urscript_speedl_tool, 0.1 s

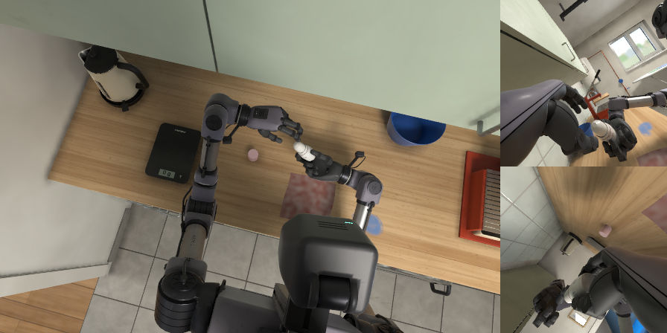R 180 974 290, -67 -71 23, -67 70 23, 33, tips 15 22 124, 23 70 126, 5 70 125, -12 43 56, -28 40 51. L 113 902 314, 67 71 -23, -72 69 7, 54, tips 15 -12 124, 24 -81 126, 5 -81 125, -11 -40 66, -27 -37 59. Base. Camera 2094, 0 97 24, 100 0 0

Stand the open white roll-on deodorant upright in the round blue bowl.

speedl(in_tool([0.000, 0.000, 0.000, 0.00, 0.00, 0.00]), a=5) # right
rq_move(207) # right
set_thumb([0.000, 0.000, 0.000]) # right
set_index([0.000, 0.000, 0.000]) # right
set_middle([0.000, 0.000, 0.000]) # right
set_ring([0.000, 0.000, 0.000]) # right
set_little([0.000, 0.000, 0.000]) # right
speedl(in_tool([0.002, -0.002, 0.036, 0.00, 0.00, 0.00]), a=5) # left
rq_move(114) # left
set_thumb([0.000, -0.010, 0.000]) # left
set_index([-0.001, 0.009, 0.000]) # left
set_middle([0.000, 0.000, 0.000]) # left
set_ring([0.000, 0.000, 0.000]) # left
set_little([0.000, 0.000, 0.000]) # left
set_base([0.000, 0.000, 0.00])
